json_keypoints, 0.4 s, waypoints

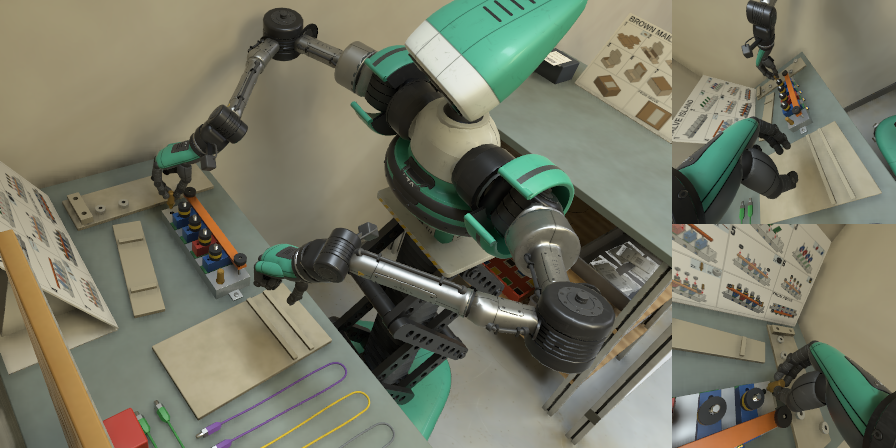R 517 -296 944, 4 -3 -100, 85 -52 5, 5, tips 15 37 125, 24 57 125, 6 57 126, -10 43 56, -22 42 51. L 445 92 1012, 1 -1 -100, -28 96 -1, 34, tips 15 -23 124, 23 -71 125, 6 -71 125, -10 -40 66, -21 -39 60. Base. Camera 800 638 1801, -46 -57 -68, -85 50 16
{"right": {"points": [512.0, -292.9, 1063.4, 506.6, -289.6, 942.9, 527.7, -302.6, 944.2], "thumb": [14.9, 37.0, 124.5], "index": [24.0, 57.2, 125.2], "middle": [5.7, 56.6, 125.9], "ring": [-9.9, 43.3, 55.8], "little": [-21.8, 41.7, 50.7]}, "left": {"points": [443.8, 93.5, 1132.4, 438.0, 118.0, 1012.1, 453.0, 66.7, 1012.8], "thumb": [15.0, -22.7, 124.1], "index": [23.4, -71.2, 125.2], "middle": [6.2, -71.1, 125.2], "ring": [-9.9, -40.2, 66.1], "little": [-21.0, -39.1, 59.8]}, "base": [0.0, 0.0, 0.000]}

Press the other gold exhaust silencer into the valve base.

{"right": {"points": [512.5, -290.6, 1058.5, 507.5, -290.0, 938.2, 524.4, -300.7, 939.1], "thumb": [15.9, 52.0, 119.5], "index": [22.0, 50.1, 123.2], "middle": [5.8, 49.6, 122.9], "ring": [-10.2, 42.8, 55.5], "little": [-21.3, 41.2, 51.0]}, "left": {"points": [443.9, 93.5, 1132.4, 438.0, 118.0, 1012.0, 453.0, 66.6, 1012.8], "thumb": [15.1, -22.4, 124.1], "index": [23.4, -70.8, 125.1], "ring": [-10.0, -40.2, 65.9], "little": [-21.6, -39.1, 59.2]}, "base": [0.1, 0.0, 0.000]}
